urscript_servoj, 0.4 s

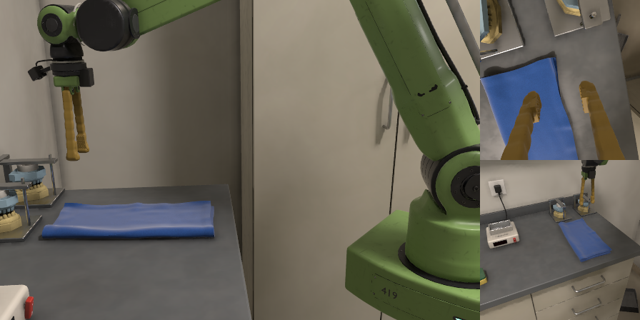R joints 61 28 111 1 89 -11, 429 -670 135, 0 0 -100, -76 -65 0, 49. Torso joints 172. Camera 937 220 392, -73 -62 -28, -65 76 -1
servoj([1.0565, 0.4970, 1.9292, 0.0150, 1.5618, -0.1924])
rq_move(124)
set_torso([0.172])

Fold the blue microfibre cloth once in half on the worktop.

servoj([1.0377, 0.3810, 1.8676, 0.0132, 1.5609, -0.1728])
rq_move(1)
